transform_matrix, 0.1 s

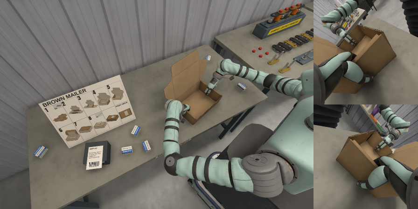R 492 -163 31, 0 4 -100, -2 100 4, 24, tips 13 21 105, 18 58 105, 3 58 105. L 489 85 27, 0 -3 -100, -2 100 -3, 18, tips 12 -26 104, 18 -56 105, 4 -57 105. Base. Camera 206 541 896, 43 -36 -83, -66 -75 -2
right matrix: -1.000 -0.021 -0.003 0.492 -0.021 0.999 0.035 -0.163 0.002 0.035 -0.999 0.031; gripper: 0.024; thumb: 0.013 0.021 0.105; index: 0.018 0.058 0.105; middle: 0.003 0.058 0.105
left matrix: -1.000 -0.018 0.003 0.489 -0.018 0.999 -0.034 0.085 -0.003 -0.034 -0.999 0.027; gripper: 0.018; thumb: 0.012 -0.026 0.104; index: 0.018 -0.056 0.105; middle: 0.004 -0.057 0.105
base: 0.000 0.000 0.000

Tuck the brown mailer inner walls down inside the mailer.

right thumb: 0.013 0.021 0.104
left matrix: -1.000 -0.018 0.002 0.488 -0.018 0.999 -0.034 0.085 -0.001 -0.034 -0.999 0.025; gripper: 0.017; thumb: 0.013 -0.026 0.104; index: 0.018 -0.054 0.105
